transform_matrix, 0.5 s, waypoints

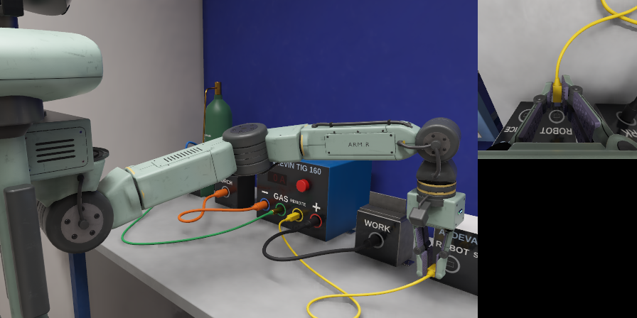R 724 -422 76, 9 -2 -100, -1 100 -2, 15. Base. Camera -45 -698 450, 67 71 -22, 72 -69 0
matrix: -0.996 -0.008 0.089 0.724 -0.010 1.000 -0.024 -0.422 -0.089 -0.024 -0.996 0.076; gripper: 0.015
base: 0.000 0.000 0.000

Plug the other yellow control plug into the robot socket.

matrix: -0.995 -0.005 0.098 0.756 -0.008 0.999 -0.031 -0.422 -0.098 -0.032 -0.995 0.065; gripper: 0.006
